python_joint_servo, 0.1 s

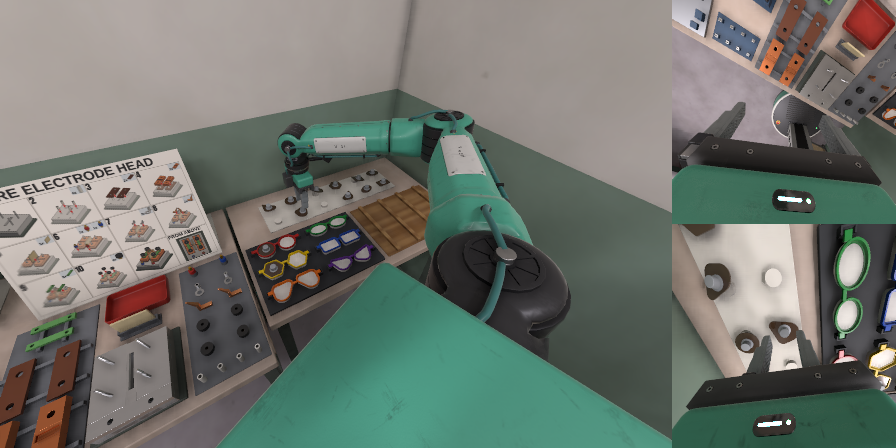R joints 84 65 -93 92 -93 81 -43, 593 -459 57, 0 0 -100, -94 35 0, 36. L joints 86 51 -59 118 101 -116 69, 478 248 291, 0 0 -100, 0 -100 0, 110. Torso joints 610. Base. Head -49 45. Camera 108 -62 578, 45 -53 -71, -76 -65 0
right.servo_j([1.461, 1.140, -1.625, 1.603, -1.625, 1.419, -0.746])
right.gripper.move(0.036)
left.servo_j([1.500, 0.893, -1.030, 2.057, 1.768, -2.017, 1.197])
left.gripper.move(0.110)
torso.move(0.610)
base.move(0.000, 0.000, 0.000)
head.move(-0.862, 0.793)

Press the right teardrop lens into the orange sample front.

right.servo_j([1.461, 1.139, -1.625, 1.605, -1.626, 1.418, -0.743])
